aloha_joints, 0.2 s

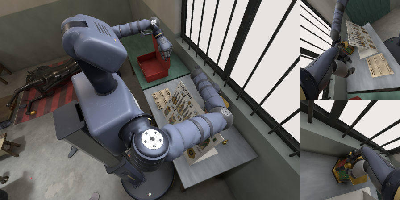R joints 69 6 -89 72 33 -94 103, 607 -23 953, -1 -6 -100, 81 -58 3, 20, tips 13 29 125, 24 63 125, 6 65 125, -10 41 57, -22 40 52. L joints 83 71 -81 97 125 -75 -68, 471 297 1127, 0 -7 -100, -1 100 -7, 7, tips 16 -31 125, 16 -62 126, 7 -44 74, -10 -40 66, -21 -39 60. Torso joints 814. Base. Camera 52 -373 1733, 21 57 -79, 85 -51 -14
[1.443, 1.235, -1.407, 1.689, 2.186, -1.315, -1.188, 0.07, 0.016, -0.031, 0.125, 0.016, -0.062, 0.126, 0.007, -0.044, 0.074, -0.010, -0.040, 0.066, -0.021, -0.039, 0.060, 1.196, 0.101, -1.552, 1.252, 0.573, -1.646, 1.796, 0.21, 0.013, 0.029, 0.125, 0.024, 0.063, 0.125, 0.006, 0.065, 0.125, -0.010, 0.041, 0.057, -0.022, 0.040, 0.052, 0.814, 0.000, 0.000, 0.000]

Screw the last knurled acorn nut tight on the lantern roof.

[1.445, 1.235, -1.406, 1.691, 2.185, -1.315, -1.184, 0.07, 0.016, -0.030, 0.125, 0.017, -0.063, 0.126, 0.007, -0.044, 0.074, -0.010, -0.040, 0.066, -0.021, -0.039, 0.059, 1.230, 0.242, -1.604, 1.418, 0.599, -1.393, 1.497, 0.25, 0.013, 0.027, 0.125, 0.024, 0.064, 0.125, 0.006, 0.067, 0.125, -0.010, 0.041, 0.057, -0.021, 0.041, 0.052, 0.813, 0.000, 0.000, 0.000]
